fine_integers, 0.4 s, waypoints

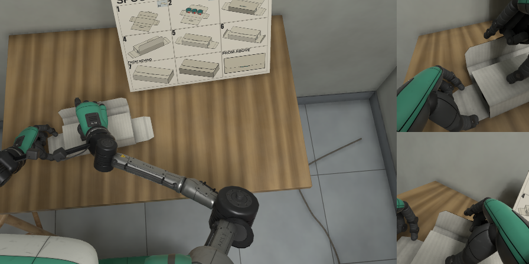R 552 42 73, 30 35 -89, 93 10 35, 61, tips 16 -4 124, 15 99 126, 7 44 74, -10 40 66, -21 39 59. L 503 127 14, 7 -47 -88, -99 -13 -1, 37, tips 18 -10 125, 16 -79 125, 6 -45 63, -10 -43 56, -22 -42 51. Base. Camera 63 -249 1241, 35 -2 -94, -7 -100 0
55250,4196,7304,19665,23319,7468,6094,1556,-444,12382,1479,9919,12566,655,4381,7380,-1005,3978,6599,-2111,3935,5944,50329,12748,1376,20851,-18347,5332,3724,1847,-999,12469,1560,-7942,12541,645,-4503,6271,-1043,-4334,5569,-2198,-4184,5121,0,0,0

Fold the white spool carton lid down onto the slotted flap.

55220,4210,6416,20083,24229,6434,5540,1359,-47,12589,1486,9899,12526,656,4382,7303,-1011,3978,6602,-2156,3934,5960,50173,12871,630,20838,-18287,5053,2277,1547,-1988,12369,1562,-7040,12446,648,-4505,6263,-1065,-4369,5541,-2133,-4104,5148,-5,-4,0
